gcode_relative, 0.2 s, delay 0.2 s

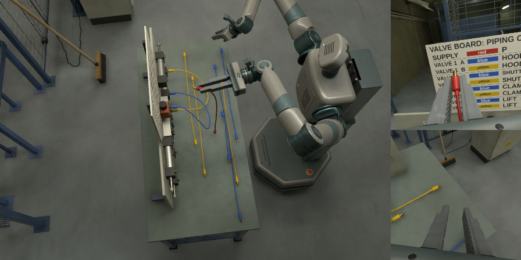R 514 -458 1069, 51 -40 -76, -66 -75 -4, 26. L 649 91 1468, 99 12 -9, 12 -99 0, 15. Base. Camera 706 783 2715, -1 -38 -93, -99 11 -4

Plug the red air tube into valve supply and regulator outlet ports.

T2 G91 G1 X0.1 Y-1.6 Z-1.0 A0.0 B0.0 C0.4 S0.0
